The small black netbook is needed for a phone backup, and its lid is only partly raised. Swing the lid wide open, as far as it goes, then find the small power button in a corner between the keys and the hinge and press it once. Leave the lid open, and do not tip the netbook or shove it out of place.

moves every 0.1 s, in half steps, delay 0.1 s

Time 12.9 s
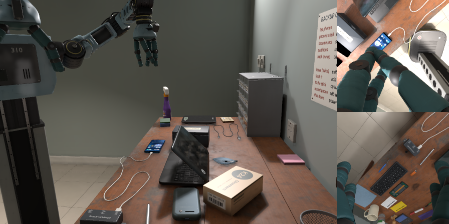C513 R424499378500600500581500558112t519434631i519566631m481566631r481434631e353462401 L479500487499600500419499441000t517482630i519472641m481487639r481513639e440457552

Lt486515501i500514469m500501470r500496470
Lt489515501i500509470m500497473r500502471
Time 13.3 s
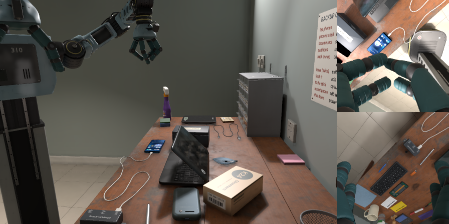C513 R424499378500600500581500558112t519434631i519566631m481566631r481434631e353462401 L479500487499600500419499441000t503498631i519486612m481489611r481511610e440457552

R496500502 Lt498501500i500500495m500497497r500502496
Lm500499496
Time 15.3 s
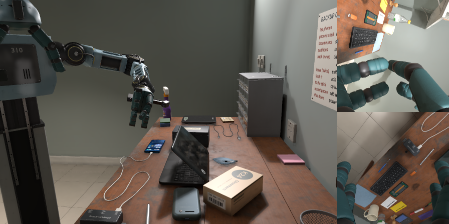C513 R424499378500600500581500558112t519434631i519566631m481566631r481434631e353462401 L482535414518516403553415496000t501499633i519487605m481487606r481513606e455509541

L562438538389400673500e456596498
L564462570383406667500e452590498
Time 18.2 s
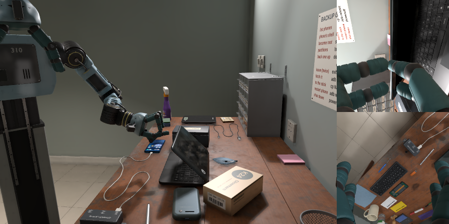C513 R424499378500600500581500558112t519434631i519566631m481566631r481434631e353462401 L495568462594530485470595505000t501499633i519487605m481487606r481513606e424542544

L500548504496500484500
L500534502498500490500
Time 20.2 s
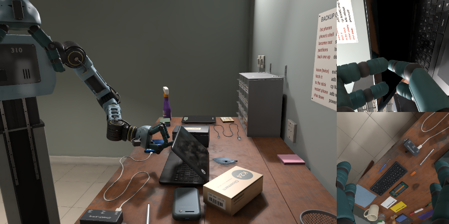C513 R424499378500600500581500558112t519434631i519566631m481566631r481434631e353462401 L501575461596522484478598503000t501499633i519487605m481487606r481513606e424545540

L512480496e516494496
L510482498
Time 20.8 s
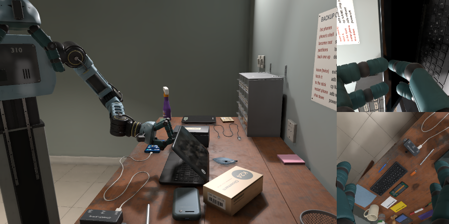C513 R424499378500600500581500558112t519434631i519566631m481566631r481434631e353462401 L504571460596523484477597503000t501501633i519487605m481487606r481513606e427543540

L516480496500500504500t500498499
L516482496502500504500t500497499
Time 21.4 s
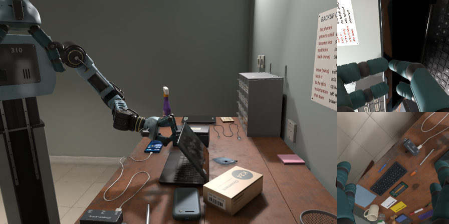C513 R424499378500600500581500558112t519434631i519566631m481566631r481434631e353462401 L508567459595527484474596504000t501501633i519487605m481487606r481513606e430542539

Lt501496498
hold
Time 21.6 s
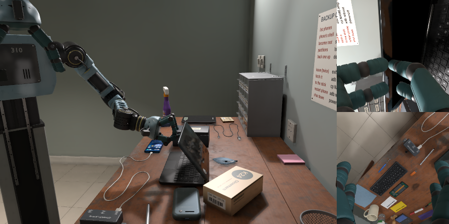C513 R424499378500600500581500558112t519434631i519566631m481566631r481434631e353462401 L508567459595527484474596504000t501500632i519487605m481487606r481513606e430542539

hold
L504494500500500502500t500496499
L510490498
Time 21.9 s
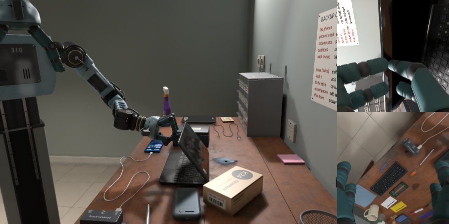C513 R424499378500600500581500558112t519434631i519566631m481566631r481434631e353462401 L508567459595527484473596504000t501500632i519487605m481487606r481513606e430542539

L516484498500500504500
L518484496500500506500
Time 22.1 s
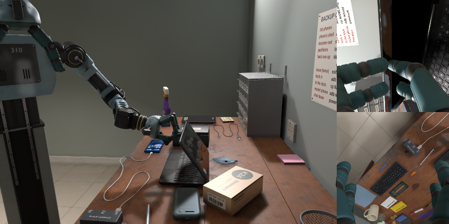C513 R424499378500600500581500558112t519434631i519566631m481566631r481434631e353462401 L510566459595528484472596504000t501499632i519487605m481487606r481513606e431542539

L520482496500500506500
L522482496500500506500
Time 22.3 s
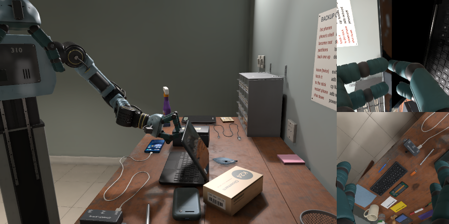C513 R424499378500600500581500558112t519434631i519566631m481566631r481434631e353462401 L512565458594530484470595504000t501499632i519487605m481487606r481513606e432541538

L524482496502500506500
L524482496502500506500
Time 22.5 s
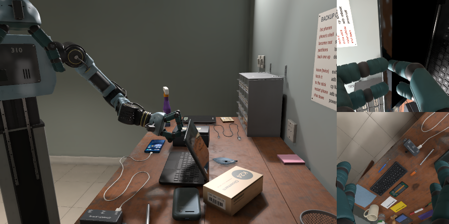C513 R424499378500600500581500558112t519434631i519566631m481566631r481434631e353462401 L514563458594532485469595505000t501499632i519487605m481487606r481513606e433541537

L524484496502500506500
L524484496500500506500
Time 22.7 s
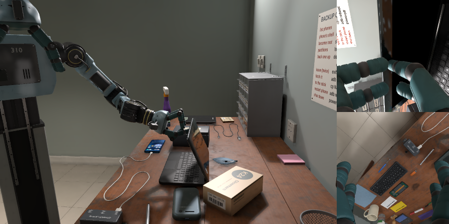C513 R424499378500600500581500558112t519434631i519566631m481566631r481434631e353462401 L516562457593534485467594505000t501499632i519487605m481487606r481513606e435540537

L524486496500500506500t500498499
L526486498500500506500
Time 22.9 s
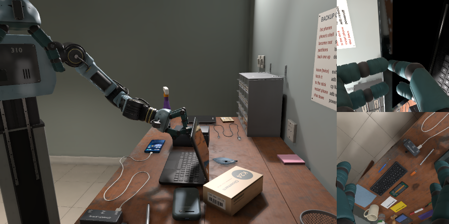C513 R424499378500600500581500558112t519434631i519566631m481566631r481434631e353462401 L518561457592535485465594505000t501499632i519487605m481487606r481513606e436540536

L526488498502502506500
L526490498502502506500
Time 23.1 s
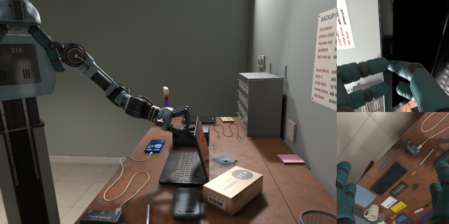C513 R424499378500600500581500558112t519434631i519566631m481566631r481434631e353462401 L521561457592537485463593506000t501498632i519487605m481487606r481513606e438539535

L526490496500500506500t500499499
L528492496500500506500t500499500e522488486
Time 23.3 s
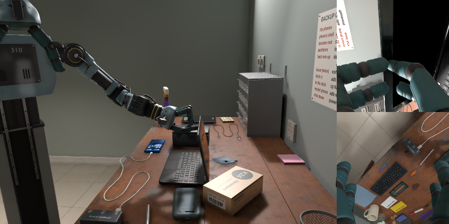C513 R424499378500600500581500558112t519434631i519566631m481566631r481434631e353462401 L523560457591539485462592506000t501498632i519487605m481487606r481513606e439538534

L528492496500500506500
L528496496502500508500t500499500
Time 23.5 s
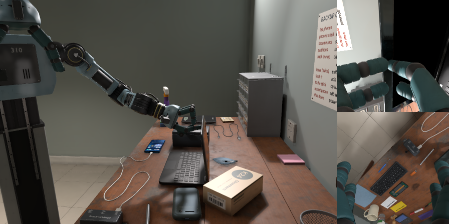C513 R424499378500600500581500558112t519434631i519566631m481566631r481434631e353462401 L526559456590541485460591506000t501498632i519487605m481487606r481513606e441537533

L528496496502500508500t501500500
L528498496502500510500t500501500
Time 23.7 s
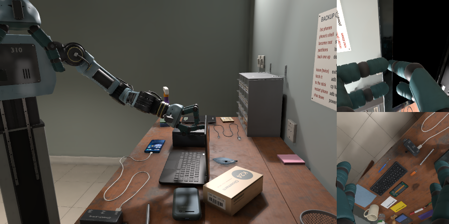C513 R424499378500600500581500558112t519434631i519566631m481566631r481434631e353462401 L528559456589543485457590507000t501498632i519487605m481487606r481513606e443536532

L528498496502500510500
L528498496502500512500
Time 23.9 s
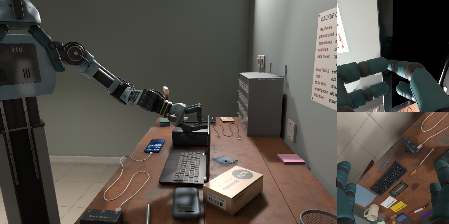C513 R424499378500600500581500558112t519434631i519566631m481566631r481434631e353462401 L531560455588546485455589507000t501498632i519487605m481487606r481513606e444536530

L526496496502500512500
L524496496502500510500t500501500
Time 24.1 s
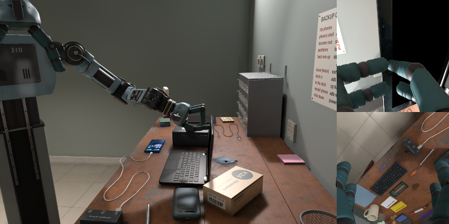C513 R424499378500600500581500558112t519434631i519566631m481566631r481434631e353462401 L533560455586549486451587508000t501499632i519487605m481487606r481513606e446535528

L520498496502500508500
L516500496500500508500t500501500
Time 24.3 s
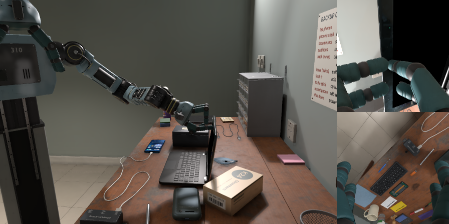C513 R424499378500600500581500558112t519434631i519566631m481566631r481434631e353462401 L535560454585552486449586508000t501500632i519487605m481487606r481513606e447534527

L510500498
Lt500500501
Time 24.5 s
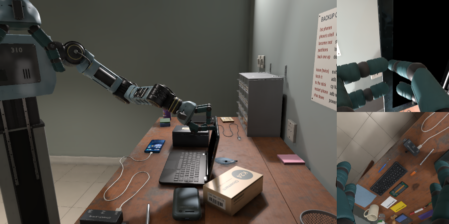C513 R424499378500600500581500558112t519434631i519566631m481566631r481434631e353462401 L537560454583553486447584508000t501500632i519487605m481487606r481513606e448534526

L500498500t500499500
hold
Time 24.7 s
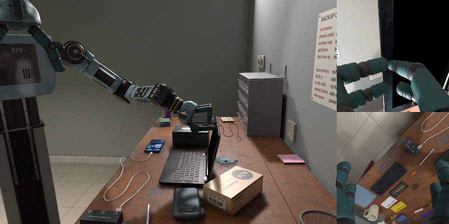C513 R424499378500600500581500558112t519434631i519566631m481566631r481434631e353462401 L537560454583554486447584508000t501500632i519487605m481487606r481513606e448534526

hold
L504498500502500502500
L512500498502500504500
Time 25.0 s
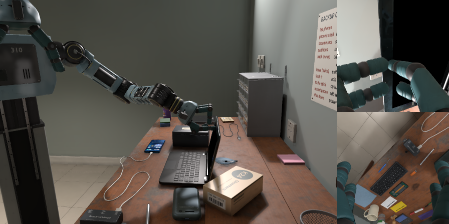C513 R424499378500600500581500558112t519434631i519566631m481566631r481434631e353462401 L537560454583554486447584508000t501500632i519487605m481487606r481513606e448534525

L518500496502500508500
L520502494500500508500
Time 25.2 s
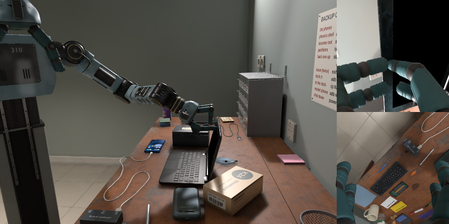C513 R424499378500600500581500558112t519434631i519566631m481566631r481434631e353462401 L539560454582556487445583509000t501500632i519487605m481487606r481513606e449533524

L522504496500500510500
L522506498502500510500
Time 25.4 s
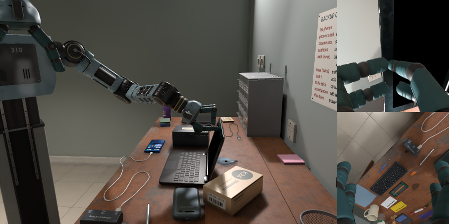C513 R424499378500600500581500558112t519434631i519566631m481566631r481434631e353462401 L541561453580558487442581509000t501499632i519487605m481487606r481513606e450533522

L522504498502500510500t500501501
L518504498502500508500
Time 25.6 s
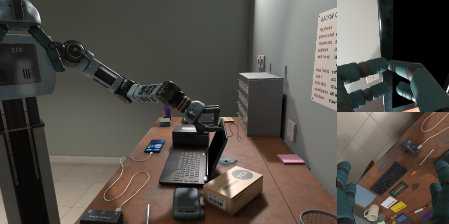C513 R424499378500600500581500558112t519434631i519566631m481566631r481434631e353462401 L543561453578561487440579510000t501499632i519487605m481487606r481513606e451532520

L514504498500500506500
L510504498500500504500
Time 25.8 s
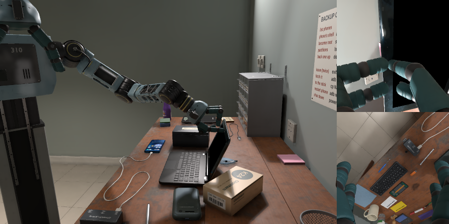C513 R424499378500600500581500558112t519434631i519566631m481566631r481434631e353462401 L545562453577563487438578510000t501500633i519487605m481487606r481513606e452532518

L506500498
L502500498500500502500t500501500
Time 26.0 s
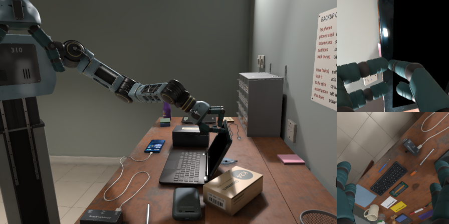C513 R424499378500600500581500558112t519434631i519566631m481566631r481434631e353462401 L545562453576563487437577510000t501500633i519487605m481487606r481513606e452532517

hold
hold
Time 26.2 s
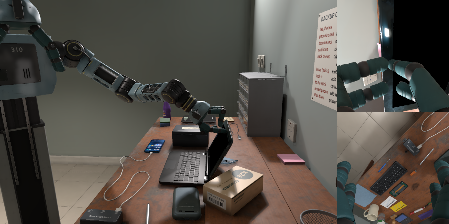C513 R424499378500600500581500558112t519434631i519566631m481566631r481434631e353462401 L546562452576564487437577510000t501500633i519487605m481487606r481513606e452531517

Lt500500499
hold
L502500500500500502500t500499500
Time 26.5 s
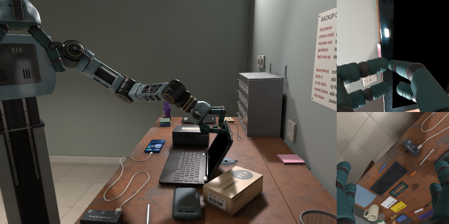C513 R424499378500600500581500558112t519434631i519566631m481566631r481434631e353462401 L546563452576564487437577510000t501500632i519487605m481487606r481513606e452531517

L506500500502500504500t499499500
L510502500502500506500
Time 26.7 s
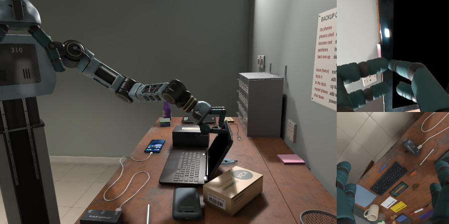C513 R424499378500600500581500558112t519434631i519566631m481566631r481434631e353462401 L546563452575565488436576510000t501500632i519487605m481487606r481513606e453531516

L512504500
L508502500500500504500
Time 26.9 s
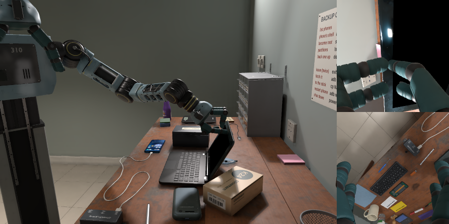C513 R424499378500600500581500558112t519434631i519566631m481566631r481434631e353462401 L547563452574566488435575510000t501500632i519487605m481487606r481513606e453531515

hold
hold
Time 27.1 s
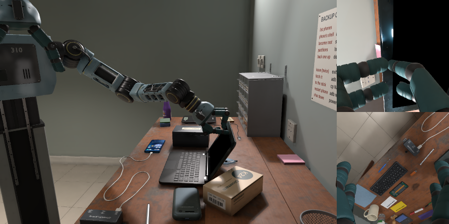C513 R424499378500600500581500558112t519434631i519566631m481566631r481434631e353462401 L548564452573567488434574510000t501499632i519487605m481487606r481513606e453530514

hold
L504500500500500502500
L508502500500500504500
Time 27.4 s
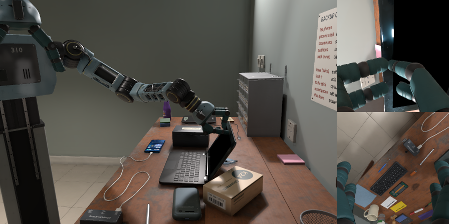C513 R424499378500600500581500558112t519434631i519566631m481566631r481434631e353462401 L548564452573567488434574510000t501499632i519487605m481487606r481513606e454530514

L512506498502500506500
L510506496502500506500
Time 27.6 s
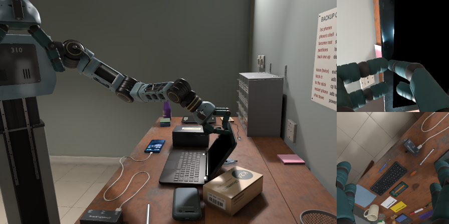C513 R424499378500600500581500558112t519434631i519566631m481566631r481434631e353462401 L549564452572568488433573510000t501499632i519487605m481487606r481513606e454530512

L506504498
Lt500501500
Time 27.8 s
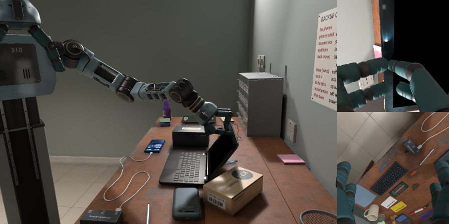C513 R424499378500600500581500558112t519434631i519566631m481566631r481434631e353462401 L550565452571570488431572511000t501499632i519487605m481487606r481513606e455529510

hold
hold
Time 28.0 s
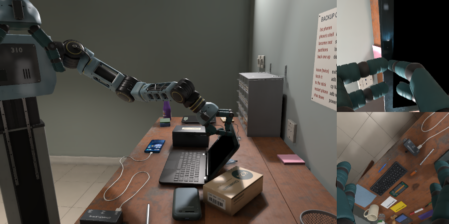C513 R424499378500600500581500558112t519434631i519566631m481566631r481434631e353462401 L551565452571570489431572511000t501500632i519487605m481487606r481513606e455529510

hold
L502500500500500502500
L506504498500500504500
